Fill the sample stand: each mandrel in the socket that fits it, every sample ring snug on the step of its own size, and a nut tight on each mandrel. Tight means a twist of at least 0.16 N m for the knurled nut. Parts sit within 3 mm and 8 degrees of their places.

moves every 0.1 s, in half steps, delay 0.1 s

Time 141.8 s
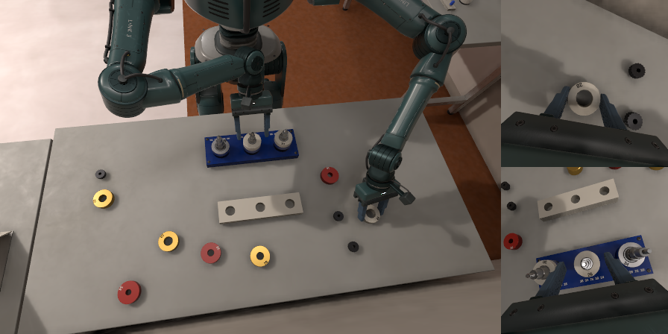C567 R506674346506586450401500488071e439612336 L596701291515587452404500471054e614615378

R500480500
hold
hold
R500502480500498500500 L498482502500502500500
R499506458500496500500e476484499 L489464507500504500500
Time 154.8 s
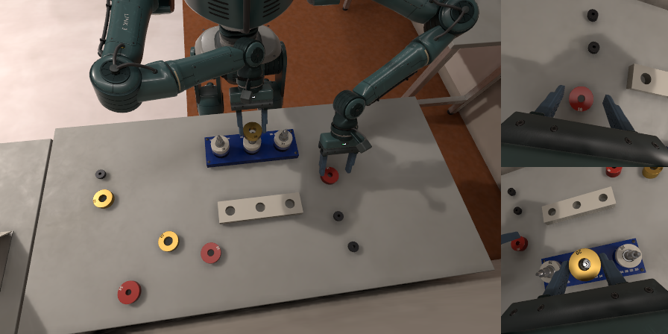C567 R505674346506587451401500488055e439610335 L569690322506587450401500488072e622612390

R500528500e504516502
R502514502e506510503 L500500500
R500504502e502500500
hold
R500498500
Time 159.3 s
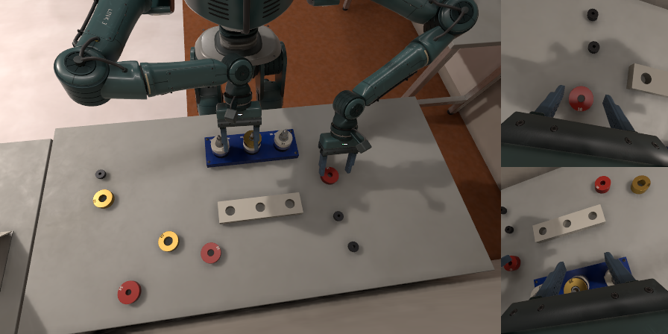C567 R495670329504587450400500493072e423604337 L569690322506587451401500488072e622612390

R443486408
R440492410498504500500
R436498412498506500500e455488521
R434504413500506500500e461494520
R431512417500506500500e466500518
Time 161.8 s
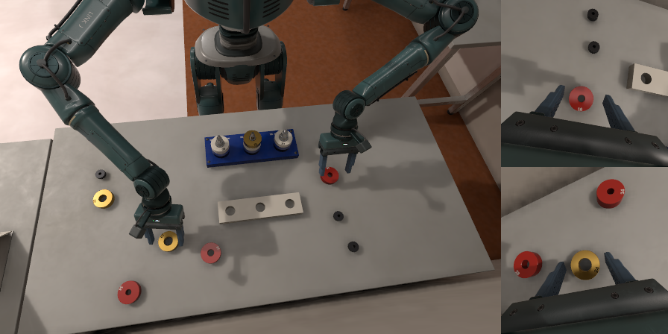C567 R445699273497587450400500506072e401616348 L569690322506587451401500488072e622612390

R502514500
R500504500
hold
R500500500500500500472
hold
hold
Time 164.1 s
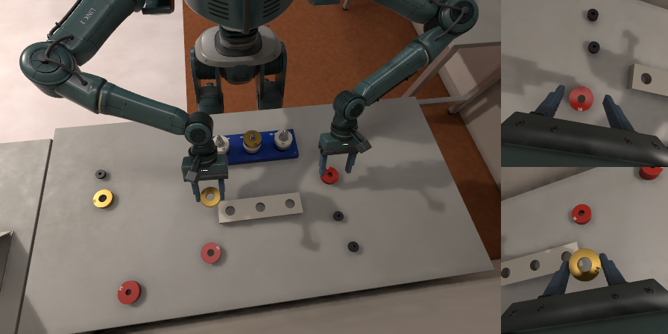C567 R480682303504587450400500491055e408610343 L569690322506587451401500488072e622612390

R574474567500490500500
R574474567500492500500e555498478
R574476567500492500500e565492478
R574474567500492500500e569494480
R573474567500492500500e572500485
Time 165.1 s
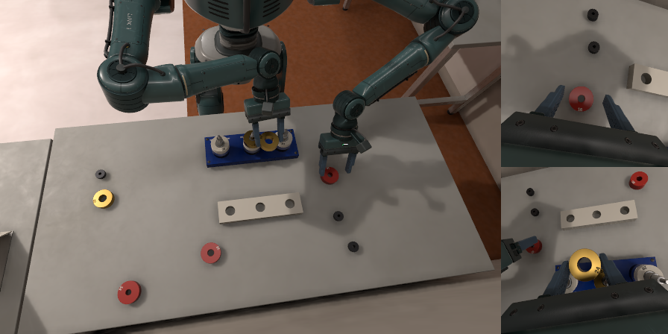C567 R521668340512587452403500476055e447609336 L569690322506587451401500488072e622612390

R558502553500492498500e567508510
R540522537500494500500
R520536519
R505542505
R500534500
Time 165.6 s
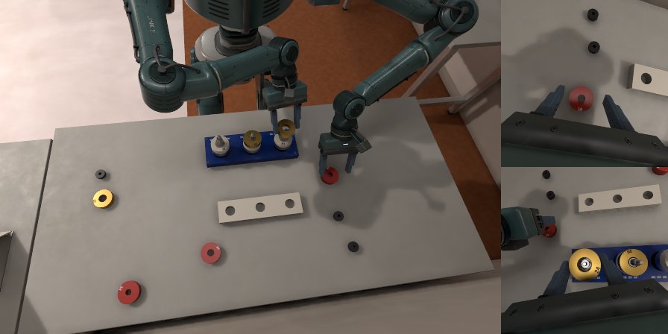C567 R530674348514587452404500472055e459612338 L569690322506587451401500488072e622612390

R500524500
R500512500
hold
hold
hold
hold
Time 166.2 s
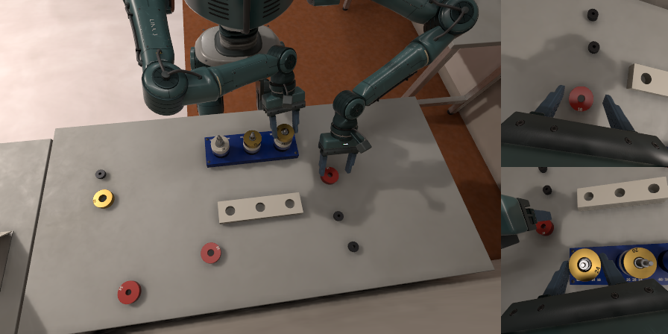C567 R530678348514587452404500472055e459615338 L569690322506587451401500488072e622612390

hold
R502500500
R502502500
R502506500
R500508500
R500508500
R500508500
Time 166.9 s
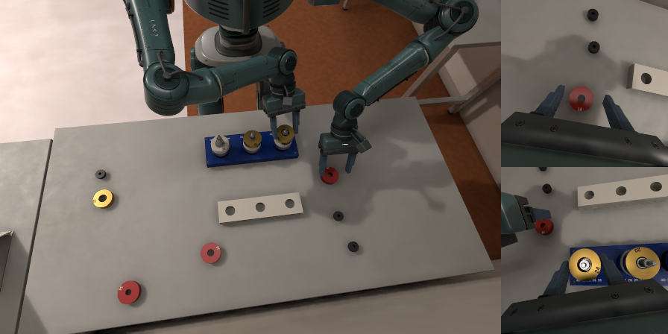C567 R531680348514587452404500471055e459616339 L569690322506587451401500488072e622612390

R500508500
R500508500
R500508500
R500508500
R500508500
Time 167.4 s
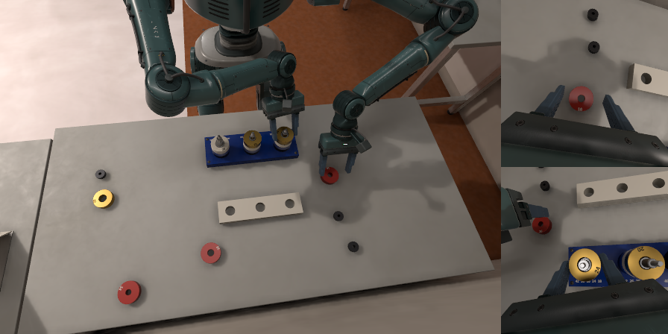C567 R531683348514587452404500471055e460618339 L569690322506587451401500488072e622612390

R500508500
R500508500
R500510500
R500500500500500500500
hold
hold
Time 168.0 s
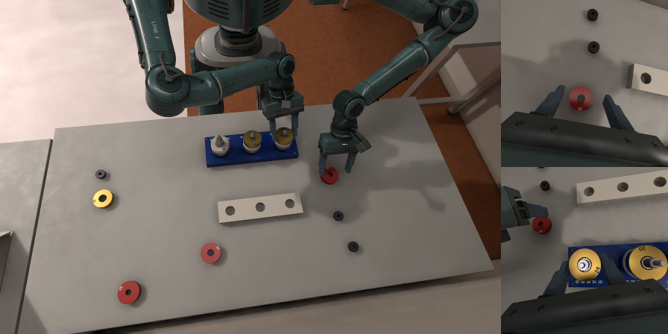C567 R531683348515586451404500471055e459618339 L569690322506587451401500488072e622612390

hold
hold
hold
R500500500502500500512
hold
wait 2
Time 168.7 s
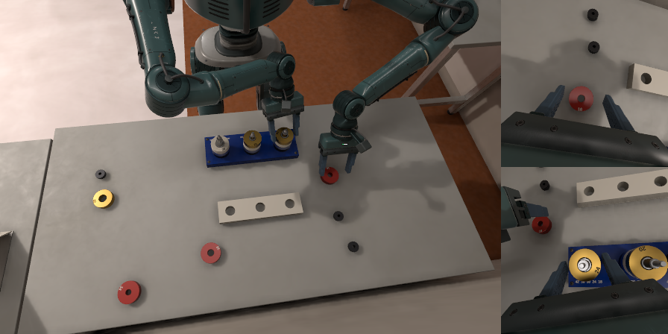C567 R531683348515587452404501472067e459618339 L569690322506587451401500488072e622612390

R500500500500500502505
R498484500500502502500
R496462498500506500500
R480442485500510500500
R457432473500514500500
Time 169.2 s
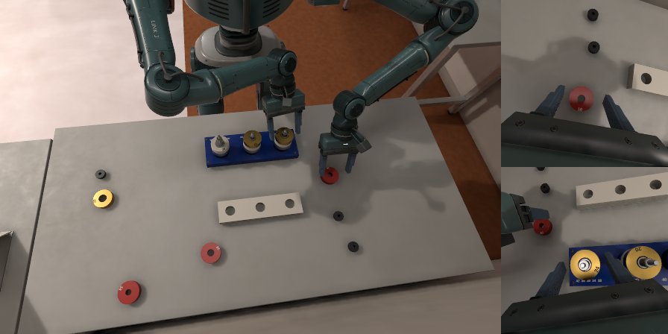C567 R530678348513587452403500474072e458615338 L569690322506587450401500488072e622612390

R435446458500516500500
R418466446500514500500
R408482441500514500500
R406492440500514500500e399482502
R408496441500514502500e404482509
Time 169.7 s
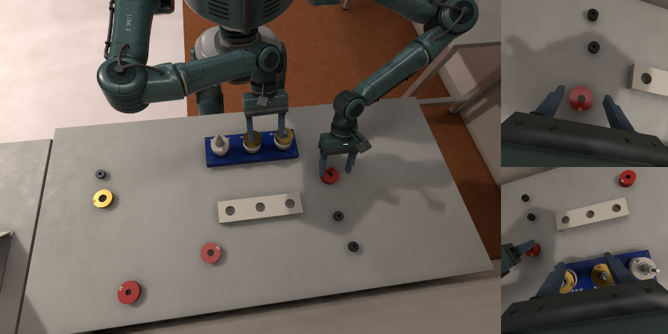C567 R509667335506587451401501488072e434608336 L569690322506587450401500488072e622612390

R406496440500514502500e406480515
R406496442500512500500
R406496444500512500500
R404496448498514500500
R399498452498514502500
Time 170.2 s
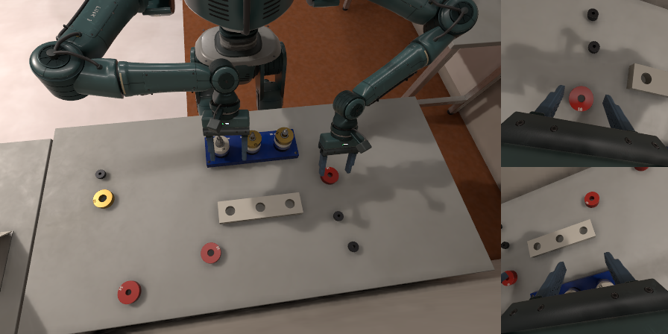C567 R483666319500587450400500500072e407605343 L569690322506587451401500488072e623612390

R399500456500514502500e418490547
R396502459500514500500e425488551
R395502465500514500500e429494556
R395504471500514500500e435498559
R392506477500514500500e438498563
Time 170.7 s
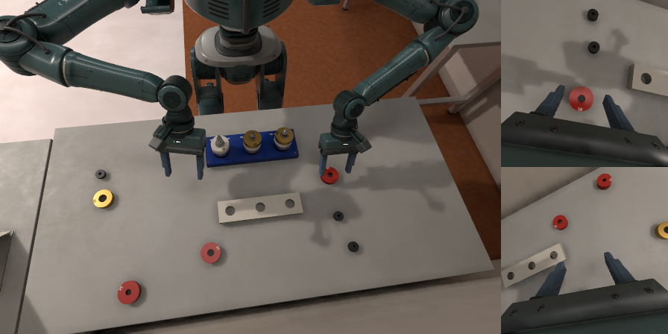C567 R455666308493587451401500514072e386603358 L569690322506587450401500488072e622612390

R390506481500514500500e444498566
R391506485500514500500
R391508489498514502500
R390510493498514502500
R390510495500514500500
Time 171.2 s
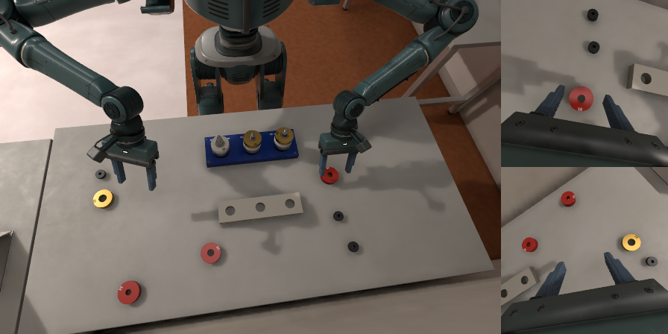C567 R424668304487586452404500526072e372604376 L569690322506587450401500488072e622612390

R392516497500516500500
R396524496500516500500
R414536496500512500500
R438548497500508500500
R460558499
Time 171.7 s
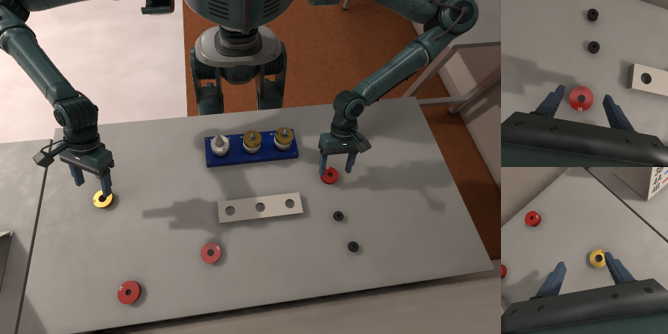C567 R399674304482587454407501538072e367604387 L569690322506587450401500488072e622612390

R476562499500502502500
R488556499
R494546499e506502481
R498528500e503498490
hold
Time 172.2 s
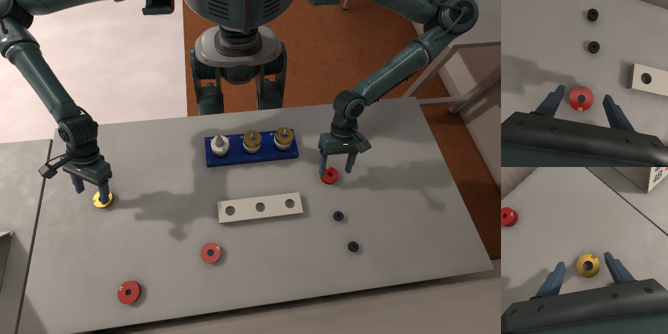C567 R392690304480587454408499540072e369607384 L569690322506587451401500488072e622612390

R500502502
hold
hold
R500512502
R501526506
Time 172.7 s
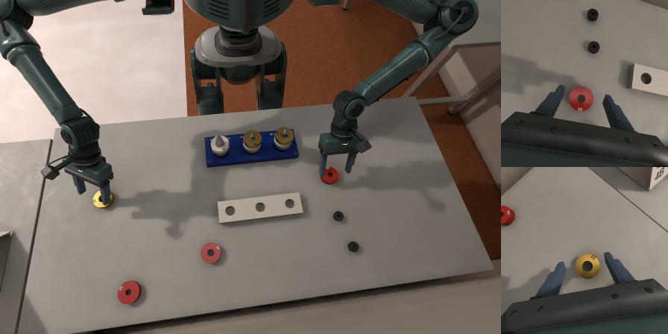C567 R392691304480587454408500540072e369607384 L569690322506587450401500488072e622612390

R501538506
R499542506
R502538502500500498500
R500528500
R500514500
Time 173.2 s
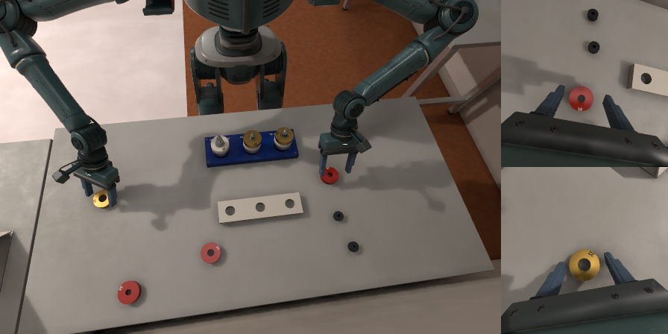C567 R393700305480587454408500540072e370609382 L569690322506587451401500488072e622612390

hold
hold
R500500500500500500472
hold
hold
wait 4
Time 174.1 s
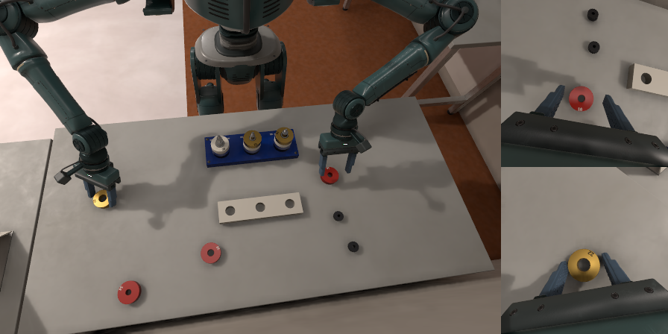C567 R392701305480587454408500540056e370610381 L569690322506587451401500488072e622612390

hold
hold
hold
R504480502
R513462506500498500500
R541448515500494500500
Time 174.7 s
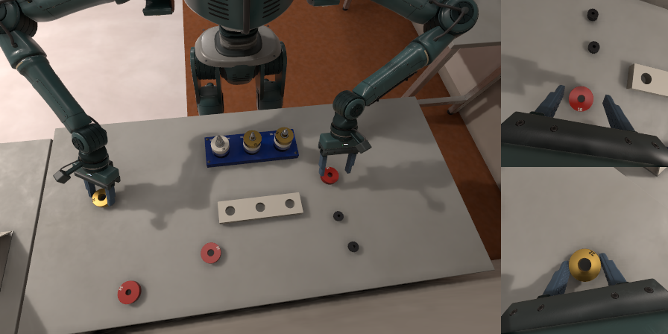C567 R394698305481587454408500539055e369609383 L569690322506587451401500488072e622612390

R567448530500494500500
R584454536500496502500
R590462539500496500500e508496481
R594466540500494500500e511498473
R594468541500494500500e516502466
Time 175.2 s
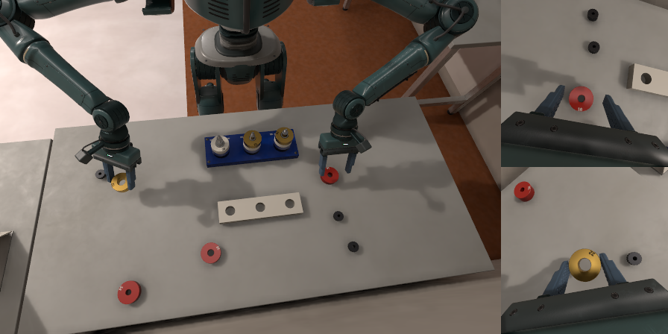C567 R416686315483587453406500534055e370608381 L569690322506587451401500488072e622612390

R593470543500496500500e524502454
R594468541500496500500e533502444
R594468541500494500500
R594468541500494500500
R594468541500494500500
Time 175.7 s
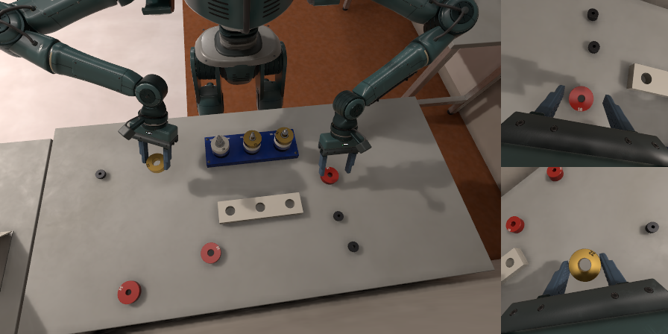C567 R442677326485586452405500530055e379609366 L569690322506587451401500488072e622612390

R594470541e572506422
R594470541502496498500e584502423
R594468540502494500500e593502427
R596470542500494500500e603508432
R592476541500496500500e608506440
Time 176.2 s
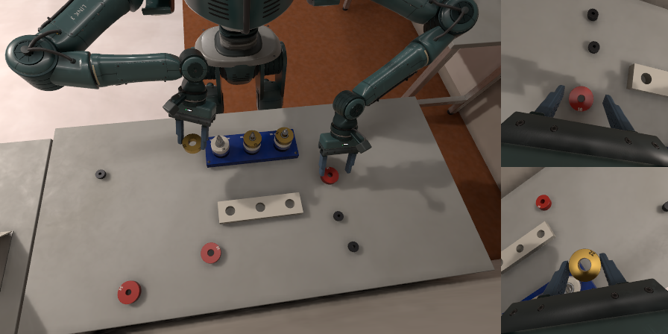C567 R468669337487587452403500525055e403611345 L569690322506587451401500488072e622612390

R575498533500496500500e598498457
R554518523e572498472
R527534511500498498500e539510491
R507542505e510518499
R500536502
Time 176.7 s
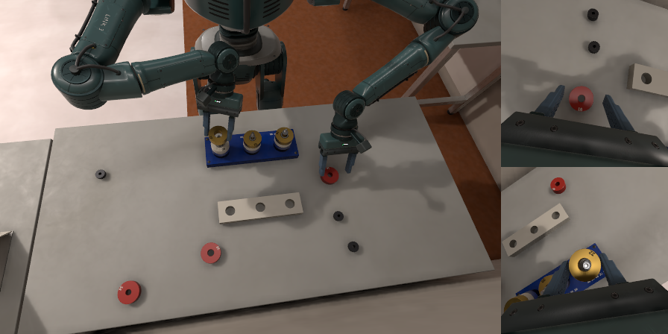C567 R480674342488587451403500523055e420613339 L569690322506587451401500488072e622612390

R500526500
R500512500
hold
hold
R500498500
hold
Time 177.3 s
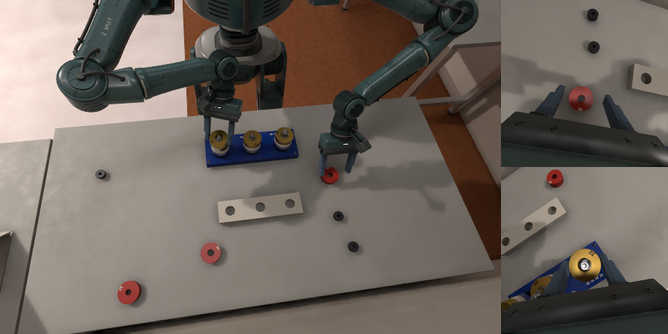C567 R480678342489587451403500523055e420615339 L569690322506587451401500488072e622612390

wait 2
R502500502
R502502502
R502506502
R500508502
R500508502
R500508500
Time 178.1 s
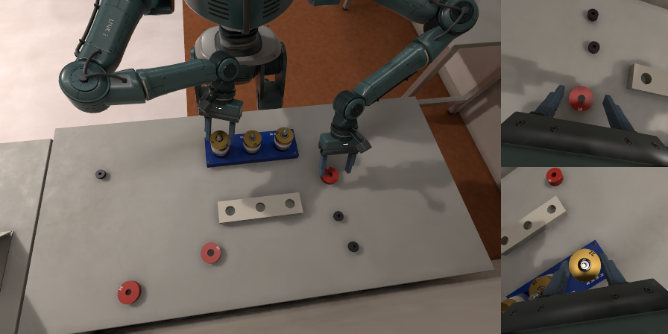C567 R480680343489587451403500523055e420616339 L569690322506587451401500488072e622612390

R500508500
R500508500
R500508500
R500508500
R500508500
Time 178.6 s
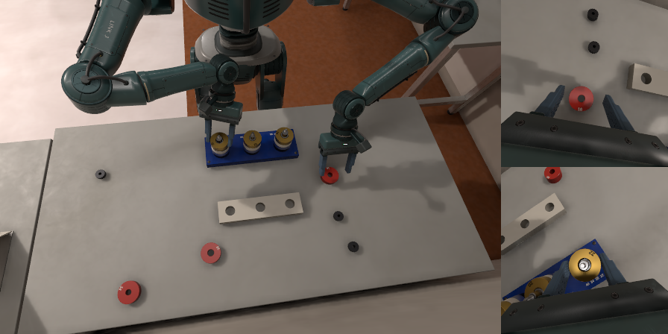C567 R480682343489587451403500523055e420618339 L569690322506587451401500488072e622612390

R502508500
R502508500
hold
R500498500
hold
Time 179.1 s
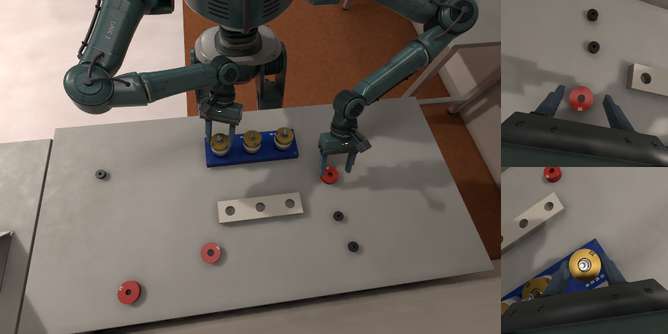C567 R480683343489586451403500523055e420618339 L569690322506587450401500488072e622612390

hold
hold
hold
hold
R500500500500500500517 L500512502
L502526504
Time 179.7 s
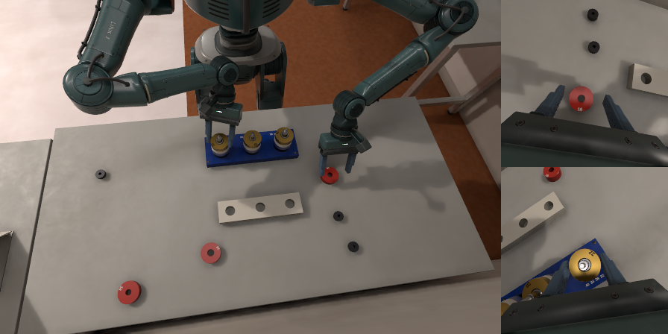C567 R480683343489587451403500523056e420618339 L569690322506587450401500488072e622612390

L502538504
R500498500 L500542502
R500488500 L500538502
R500474500 L500528502500500500472
R500458500 L500514500
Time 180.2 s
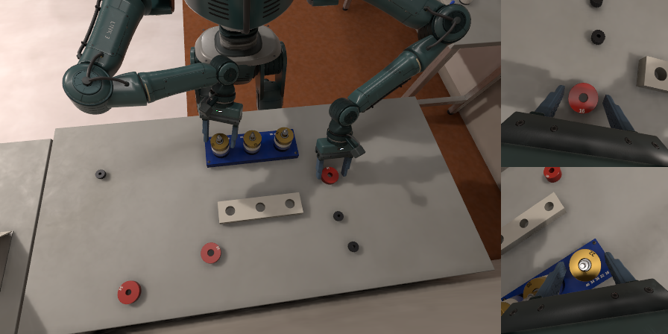C567 R480681343489587451403500523072e420617339 L569700322506587451401500488072e621617389

R500450500
R498458500
R498472500
R500484500
hold
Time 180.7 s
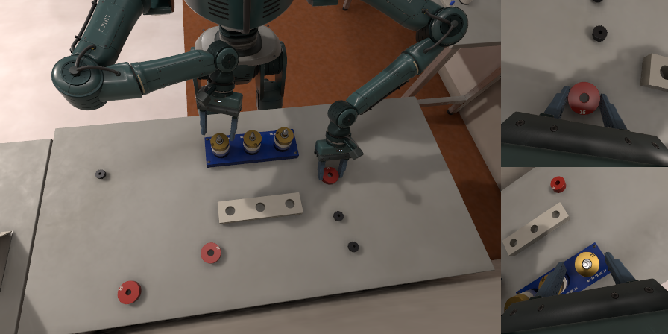C567 R480671343489587451403500523072e419612339 L569701322506587451401500489055e621618389

hold
hold
hold
R498504482500498500500 L498480502
R499508462500494500500 L490458503500502500500e506476501
R497512439500490500500e471484509 L465442506500504500500
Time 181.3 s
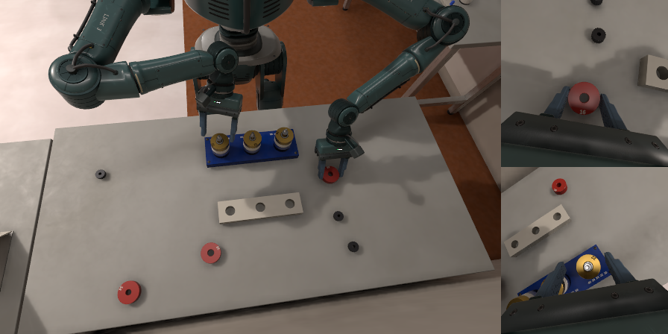C567 R480672339489587451402500521072e417611339 L568697323506587450401500489055e621615389

R496516419500488500500e467480510 L442436513500506500500
R495518407500486500500 L425436517500506500500
R495518405498484500500 L417440518500504500500
R496518403498482498500 L413442520500504500500
R496518401500482498500 L413444520500504500500e459486443
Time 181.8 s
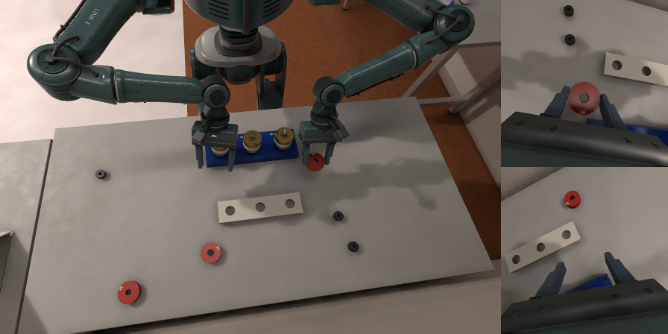C567 R479676317495587450400500509072e410609342 L550681327504587450400500493055e618612382

R498518401500480500500 L411448521500506500500e447482437
R498518403498480500500 L407452521500506500500
R498518403498478498500e506498497 L405460521502504500500
R498520403498476498500 L403466521502504502500
R498518403498478500500 L403474523500506502500
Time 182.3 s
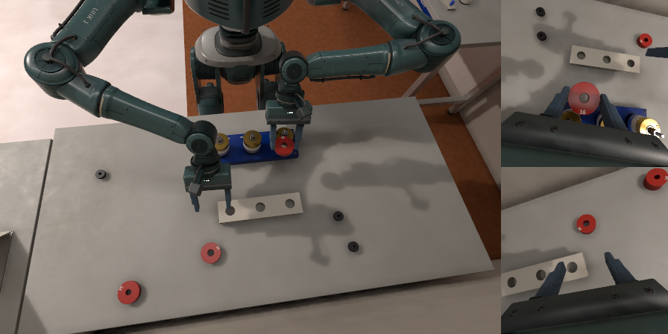C567 R477682287506587450401500488072e410609342 L522667333501587450400500498055e597609362

R497520405500482500500 L398480524500506500500e402500448
R499522409500484498500 L396488524500506500500e397498453
R499526421498484498500 L397496522500506500500
R500528446498488500500 L399502522500506500500
R502522470498492500500 L401506522500504502500
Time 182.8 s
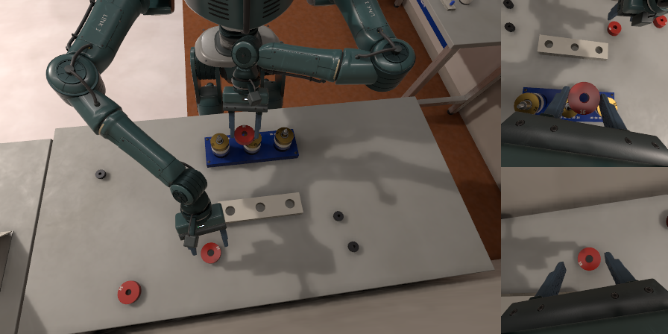C567 R476688265513587452404500473072e418613339 L494665340499587450400501504055e569611350

R501514488 L421522519500504502500
R500504498500498500500 L446536514
R502502500 L475538507
L494532503
L500520500
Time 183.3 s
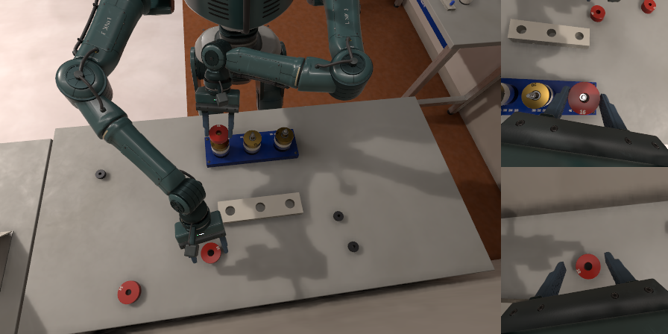C567 R476690263514587452404500471072e420615339 L481673343497587450400500505055e556616350

hold
hold
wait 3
L500500500
L498504498
L498508498
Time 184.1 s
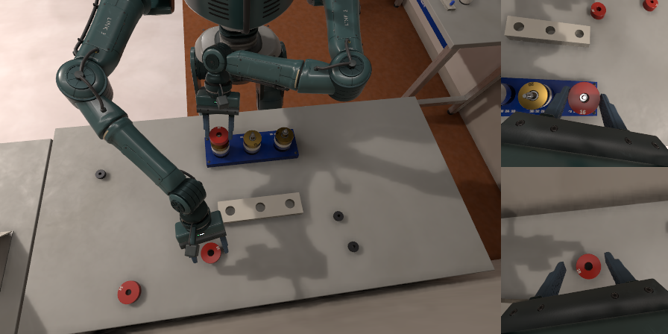C567 R476690263514587452404500471072e420615339 L481674343497587450400500505055e556617350

L500508500
L500508502
L500510502
L500512500
L500510500
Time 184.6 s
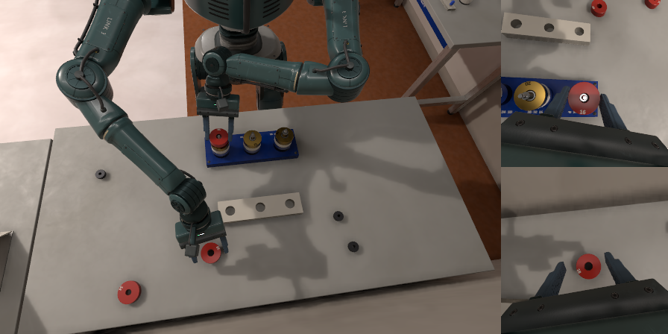C567 R476690263514587452404500471072e420615339 L481677343497587450400500506055e555619350

L500508500
L500508500
L500508500
L500510500
L500510500
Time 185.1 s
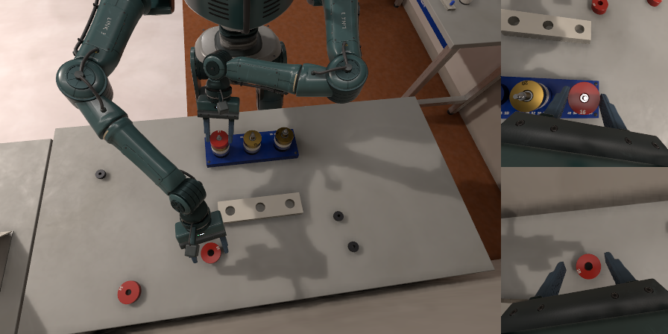C567 R476690263514587452404500471072e420615339 L481679343497586450400500505055e555620351

L500510500
L500500500500500500500
hold
hold
hold
hold
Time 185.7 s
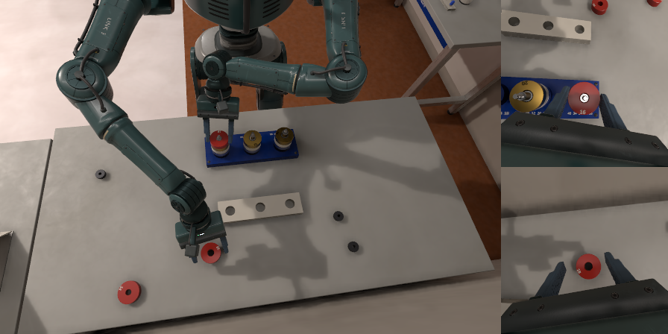C567 R476690263514587452404500471072e420615339 L481679343498586449400500506055e555620351

hold
R498512502 L500500500502500500517
R495526505
R495538505
R496542503 L500498500
R498538504 L500482500
